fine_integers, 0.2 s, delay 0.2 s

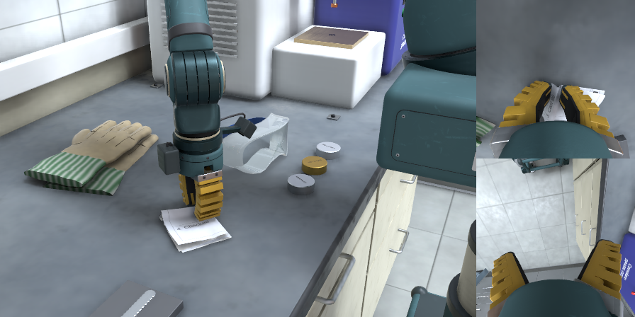R 537 40 1043, 0 0 -100, 0 100 0, 87. L -116 437 816, 0 -1 -100, -58 -82 0, 16. Camera -680 81 1229, 79 41 -45, 46 -89 -1
53677,3987,104277,-16,31415,1,8701,-11602,43656,81555,29876,-9535,26,1557

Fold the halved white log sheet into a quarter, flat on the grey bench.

53695,3950,104289,-16,31415,6,8699,-11324,45135,85388,29881,-9525,34,1957
